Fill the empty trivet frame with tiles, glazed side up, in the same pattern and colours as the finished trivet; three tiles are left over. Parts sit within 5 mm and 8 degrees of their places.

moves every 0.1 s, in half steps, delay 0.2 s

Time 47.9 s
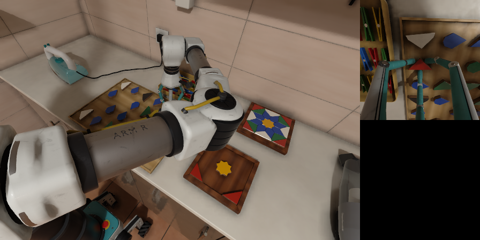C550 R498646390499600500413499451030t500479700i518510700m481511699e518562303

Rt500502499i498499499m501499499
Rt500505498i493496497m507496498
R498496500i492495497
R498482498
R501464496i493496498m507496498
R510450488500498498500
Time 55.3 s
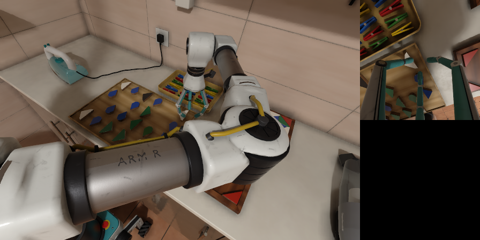C550 R515637377500600499506499400043t500472699i524514699m476514699e526556289

R481516517e492502519
R489508506e497502507
hold
hold
hold
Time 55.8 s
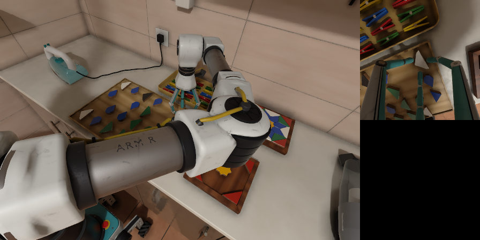C550 R512640381500600499508499400043t500472699i524514699m476514699e524557293

hold
hold
R498498500
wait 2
R498506500500498500500
R498516500
R498524500
R498524500t500502500i498499500m502499500
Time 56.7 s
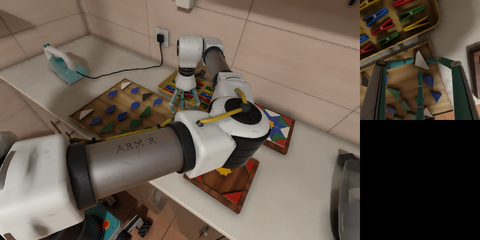C550 R512642381500600500509500400043t500472699i524514699m476514699e524558293

R498518500t500504500i496497500m504497500
R496514499
Rt500504500i496497500m504497500
Rt500504500i496498500m504498500
Rt500504500i496498500m504498500
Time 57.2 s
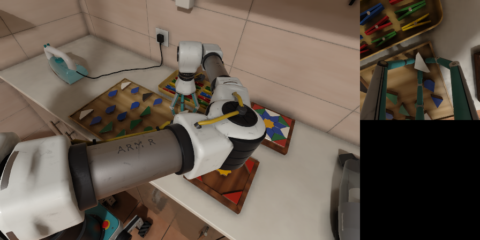C550 R512646381500600500509500400034t500476699i520511699m480511699e524560293

Rt500500501i499500500m500501500
Rt500503499i495497498m505497498
R498496500t500504499i493496498m506496498
R498482500t500505498
R498466498500498500500t500504499m506497499
R506450491500492500500m506498499
R516444481500484500500
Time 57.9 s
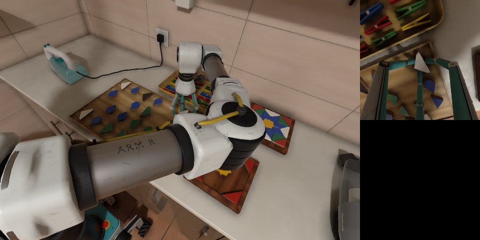C550 R512645381500600500509500400029t500479699i518510699m481510699e524559293

R529448465500472500500
R540458449500460500500
R553470435500450500500
R561478426500444500500
R566488423498440500500
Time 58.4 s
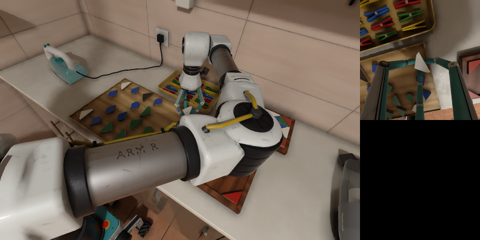C550 R518635374500600500527500404029t500479699i518510700m482510700e528554284

R566494421498438500500
R566496421498436500500
R566496421500436500500
R568496423500436500500t500505499i493496498m507497498
R568496423500438500500i492495498m508496498
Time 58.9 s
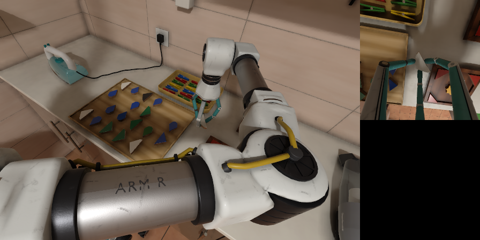C550 R535633356500600500571500429029t500479699i518510700m482510700e532553267

R568500423498438500500
R566504423498438500500
R563510426500440500500m507497498
R557514434500446500500
R547516448500458500500
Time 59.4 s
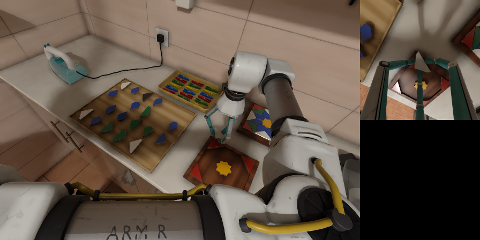C550 R549634341500600499594500465029t500479699i519510700m482510699e533552252

R534514462500468500500
R521512475500480500500
R511508486500488498500
R503504494500494498500
hold
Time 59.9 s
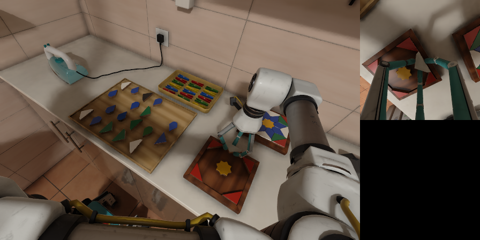C550 R558638331500600500600500492029t500479699i519510700m482510699e532552246

hold
R496496499
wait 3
R496504497
R497510495500502500500
R497514495
R498512498
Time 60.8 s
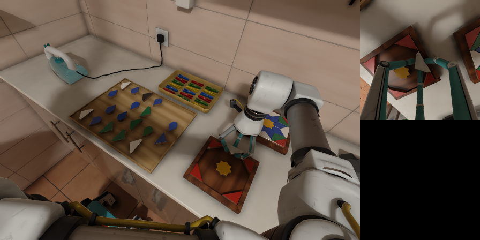C550 R559639330500600500600500493029t500479699i519510700m482510699e532552246

R498510500
R496508499
R496504499
R496502499
hold
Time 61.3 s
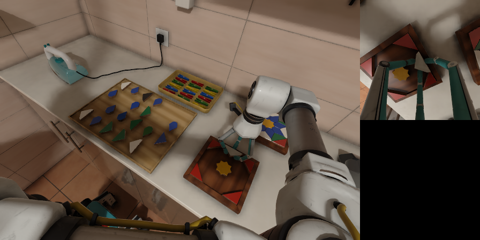C550 R559642330500600500600500493029t500479699i519510700m482510699e532553246

hold
hold
Rt500504499i493497498m505497499
R496494499t500501500i498499500m502499500
Rt500499500i501500500m499500500
R498490500t500498500i501500500m499501500
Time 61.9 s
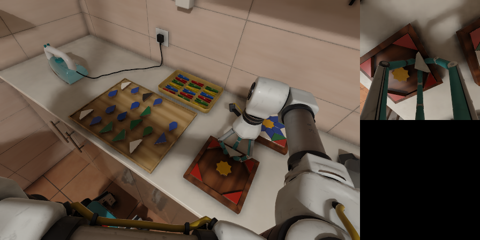C550 R559642330500600500600500493029t500479699i518510700m482510700e532553246

R498480500t500498500i502501500m498501500
R496468501t500501500i499500500m501500500e502486500
R484462509500498500500t500498500i503502500m498502500
R470462521500496500500t500495500i505503500m495503500
R450466537500494500500i505503499
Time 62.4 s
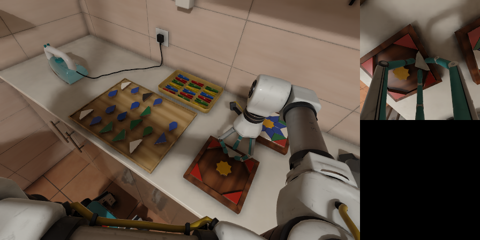C550 R558638331500600500600500493033t500477699i520511700m481511700e532551246

R433474552500490500500
R416480569500488500500t500499500
R403488579500486500500
R394492584500486500500
R392496585500486500500
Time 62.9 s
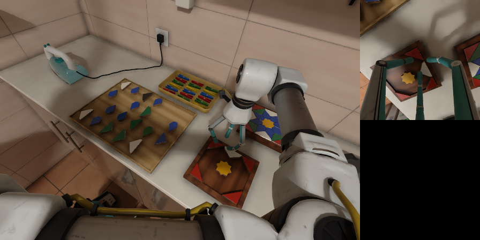C550 R546633341500600500600500499044t500472699i525514699m475514700e533551255

R393496583500484500500
R393498583500484500500e490504586
R393498583500484500500
R394498584500486500500
R394496584500486500500
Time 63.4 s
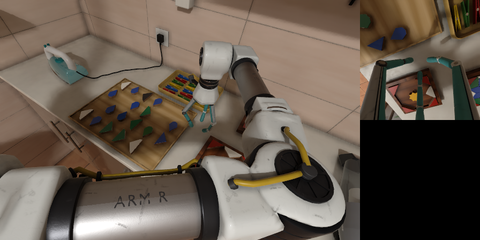C550 R523633359501600500599499511044t500472699i525514699m475514700e531552273

R394496584500486500500
R393496583502484500500
R393498583502484500500
R393498583502484500500
R393498583500486500500
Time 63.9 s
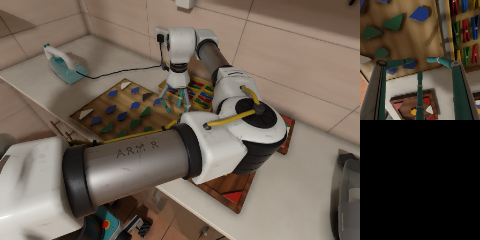C550 R498633380500600500597500523044t500472699i525514699m475514700e524554295

R393498583500486500500
R393498583500486500500
R393498581502484500500
R393498581502484500500
R395498582502484500500
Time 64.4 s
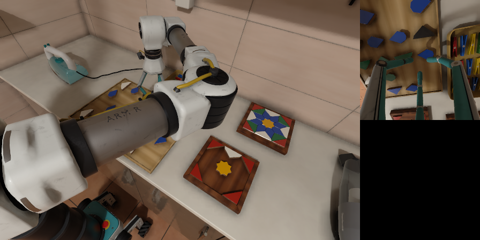C550 R475633398500600499594500534044t500472699i525514699m475514700e510555317

R396498584502484498500
R396502584502486498500
R394506584502486498500
R400514577502486500500
R409520570502486500500
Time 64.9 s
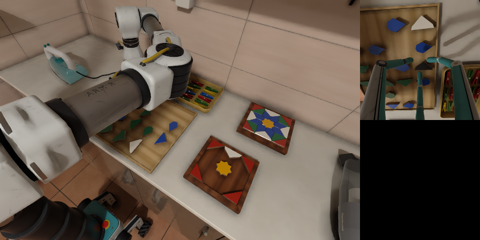C550 R455633415500600499590500544044t500472699i525514699m475514700e489555336

R429526554502490500500i499500500
R445526541502492498500
R465520524
R479514514
hold
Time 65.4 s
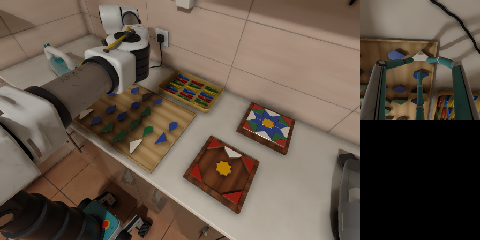C550 R438638428500600499586500551044t500472699i524514699m475514700e469557345

hold
R496500499
hold
hold
R496506497
R496516497
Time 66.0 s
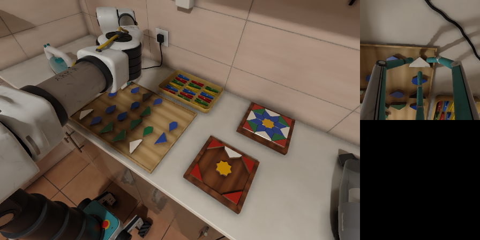C550 R436640429501600500586499551044t500472699i524514699m475514700e467558346

R497522495
R496522497t500503500i498499500m503498499
R496518497t500505500i496498500m505497499
R496514499m505497500
R496508499t500505500i496498500m504498500
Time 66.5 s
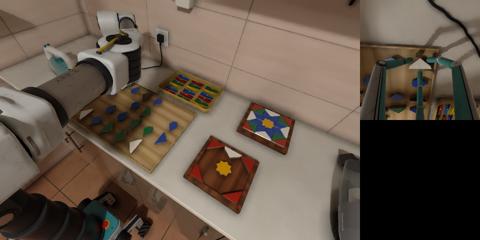C550 R436644429501600500586499551041t500474699i523514699m477513700e466560346

Rt500505500i496498500m504498500
Rt500505500i496498500m505497500
R498498498t500499500i501500500m501500500
Rt500504498i495497498m505497498
R498496498t500506498i493496498m507496497
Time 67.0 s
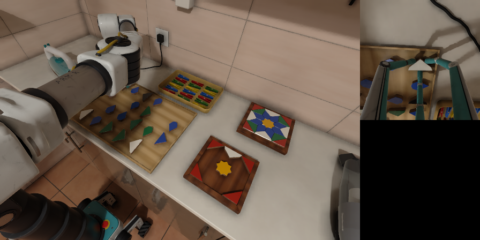C550 R436646429501600500586499551031t500479700i519511700m481511700e466560346

R496482499
R498466498500502500500
R506450489500508500500m507495498
R516444479500518500500
R531448463500530500500
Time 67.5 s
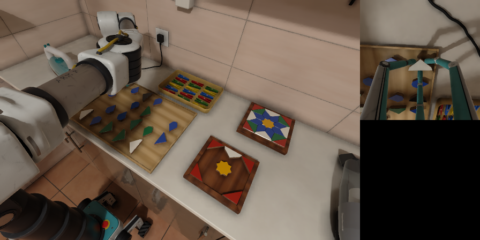C550 R437640428501600500587499549029t500480699i519511699m482511699e468558346

R544458449500542500500
R559470436498554500500
R565480427498562502500
R568488423498568502500
R568494421500568502500
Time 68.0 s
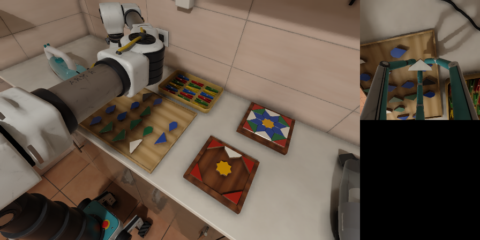C550 R448633416500600500599500515029t500480699i518511699m482511699e486555338

R568496421498570500500
R568498419498568500500
R568498421498568500500
R568498423498568500500
R568498423498568500500t500504499i493498498
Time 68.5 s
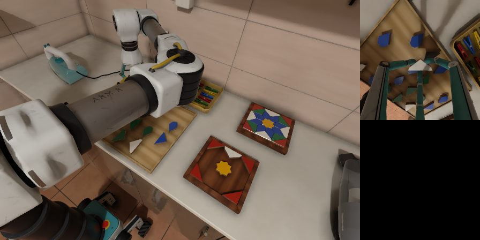C550 R462632401500600500595500468029t500480699i518511699m482511699e505556322

R568498423498568500500
R569498424500568500500
R569498424500570500500
R568498423498570500500
R568498421498568500500
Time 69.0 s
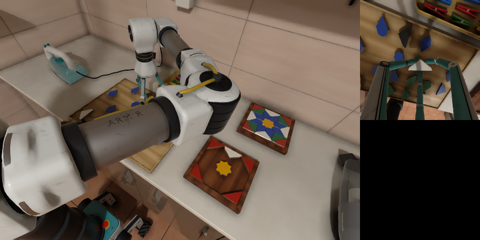C550 R480633382500600500562500422029t500480699i518511699m481510699e519556304

R568498423498568500500
R569498424500568500500
R568498423500568500500
R568498423498568500500
R568498423498568500500
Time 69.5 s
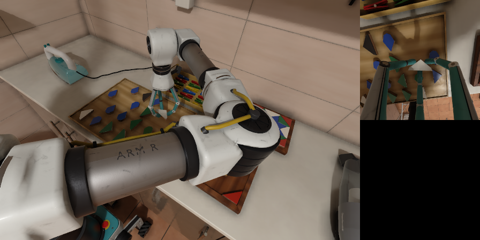C550 R496633366500600500515501401029t500480699i518511699m481510699e528556285

R569498424498568500500
R569496424498568500500
R569496424498568500500
R567496425498568500500
R568498423498568500500
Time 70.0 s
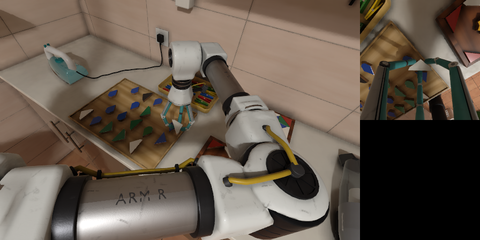C550 R510633351500600500468500405029t500480699i518511699m481510699e532556265

R568500423500568500500i494497498m508497497
R568502423500566498500e498482414
R562508428500562498500
R557512436500556500500
R545516447498546500500
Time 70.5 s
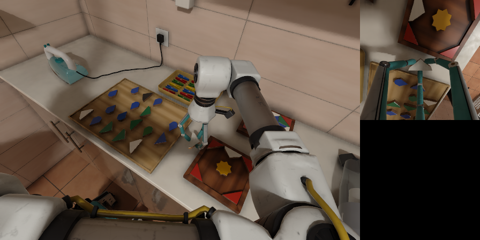C550 R526633334500600500426500433029t500480699i518511699m482511699e532553246

R534516462498536500500
R521512475500522498500
R511508486500514498500
R503502493
R498500498500502500500
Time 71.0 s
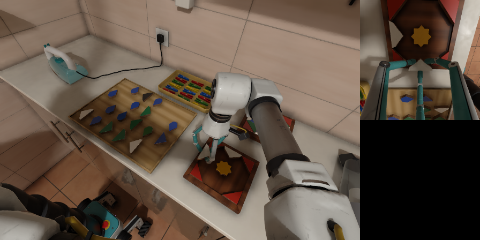C550 R533637326500600500411500454029t500480699i518511699m482511699e531552238

hold
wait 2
R498504500
R498512500i493498498m507495498
R498516500
R498516500
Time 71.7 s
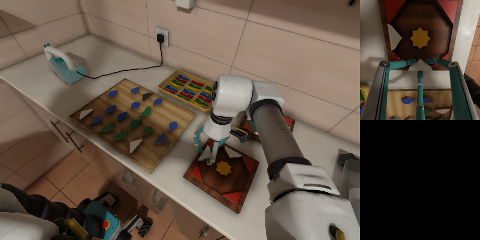C550 R534639326500600500411500455029t500480699i518511699m482511699e531553238

R498512500
R496510499
R496506501
hold
R496500499
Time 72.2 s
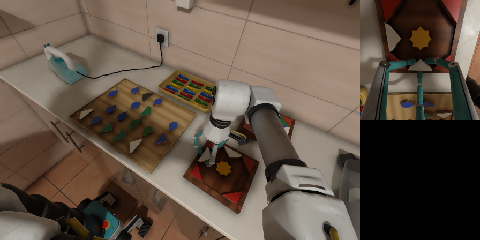C550 R534642326500600500411500455029t500480699i518511699m481510699e531554238

hold
hold
Ri494497498m508497498
hold
Rt500503500i496498499m506498499
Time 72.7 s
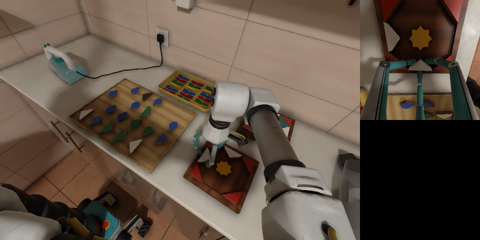C550 R534642326500600500411500455029t500480699i518511699m481511699e531554238

Rt500501500i498499500m502499500
R498494500t500499500i500501500m499500500
Rt500499500i501501500m498500500
R498492502t500498500i501501500m498501500
R496482499t500497500i502501500m498501500
